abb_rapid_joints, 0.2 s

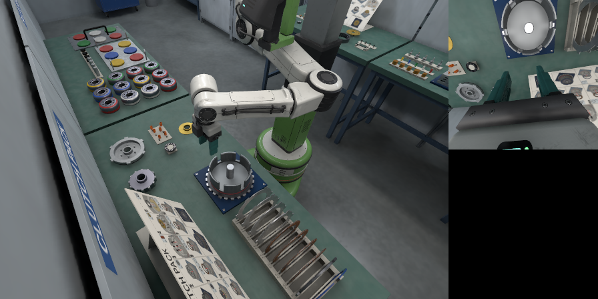R joints -87 83 91 114 -83 -92 -30, 665 190 1113, 0 0 -100, -4 100 0, 54. Torso joints 576. Base. Camera 943 669 1721, -39 -53 -75, -81 58 1
MoveAbsJ [-87.0,82.7,90.9,114.4,-83.2,-92.4,-29.7], vmax, fine, tool0;
g_MoveTo 54.0;
Set_torso [575.9];
Set_base [0.0,0.0,0.0];

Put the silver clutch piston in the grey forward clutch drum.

MoveAbsJ [-79.4,79.8,92.4,113.0,-79.5,-91.8,-37.1], vmax, fine, tool0;
Set_base [0.1,-0.1,0.0];
